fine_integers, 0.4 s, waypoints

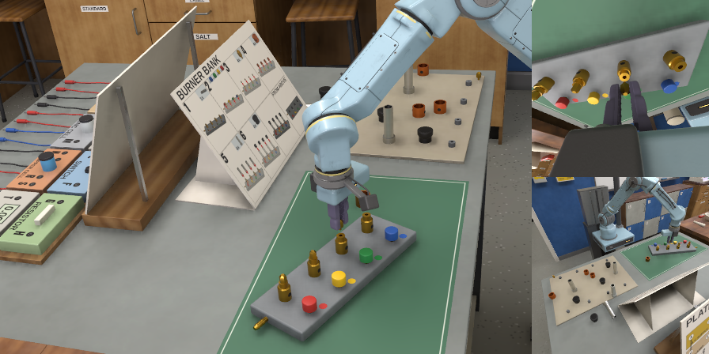R 541 272 95, 0 0 -100, -43 -90 0, 12. Base. Camera 261 1320 860, 31 -80 -52, -95 -30 -11
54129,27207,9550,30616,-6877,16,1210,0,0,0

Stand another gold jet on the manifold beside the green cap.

54115,27158,8988,30621,-6869,31,633,-1,0,0
